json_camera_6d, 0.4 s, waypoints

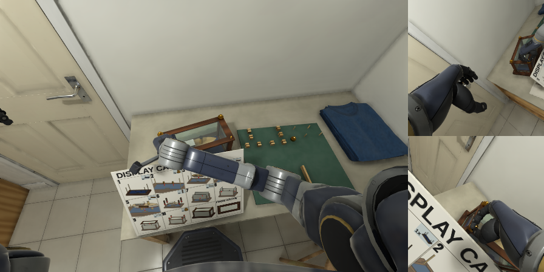R -145 76 670, -2 54 84, -47 -75 46, 0, tips 7 37 122, 21 43 119, 9 63 124, -10 42 56, -22 42 51. L -458 0 381, 8 38 92, -36 87 -33, 66, tips 15 -6 125, 21 -87 125, 4 -87 125, -12 -88 122, -27 -89 109. Base. Head -9 56. Camera 1578, 0 -55 -83
{"right": {"position": [-0.145, 0.076, 0.670], "rotation": [-0.882, 0.387, -0.269, -0.470, -0.750, 0.465], "gripper": 0.000, "thumb": [0.007, 0.037, 0.122], "index": [0.021, 0.043, 0.119], "middle": [0.009, 0.063, 0.124], "ring": [-0.010, 0.042, 0.056], "little": [-0.022, 0.042, 0.051]}, "left": {"position": [-0.458, 0.000, 0.381], "rotation": [0.930, 0.305, -0.203, -0.358, 0.874, -0.328], "gripper": 0.066, "thumb": [0.015, -0.006, 0.125], "index": [0.021, -0.087, 0.125], "middle": [0.004, -0.087, 0.125], "ring": [-0.012, -0.088, 0.122], "little": [-0.027, -0.089, 0.109]}, "base": [0.000, 0.000, 0.000], "head": [-0.149, 0.986]}

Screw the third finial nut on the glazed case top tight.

{"right": {"position": [-0.144, 0.086, 0.686], "rotation": [-0.934, 0.299, -0.197, -0.358, -0.780, 0.513], "gripper": 0.000, "thumb": [0.018, 0.061, 0.112], "index": [0.021, 0.045, 0.120], "middle": [0.005, 0.046, 0.118], "ring": [-0.011, 0.043, 0.056], "little": [-0.022, 0.042, 0.051]}, "left": {"position": [-0.459, -0.002, 0.383], "rotation": [0.930, 0.305, -0.204, -0.358, 0.873, -0.330], "gripper": 0.066, "thumb": [0.015, -0.006, 0.125], "index": [0.021, -0.087, 0.125], "middle": [0.004, -0.088, 0.125], "ring": [-0.012, -0.088, 0.122], "little": [-0.027, -0.090, 0.109]}, "base": [0.000, 0.000, 0.000], "head": [-0.148, 0.986]}
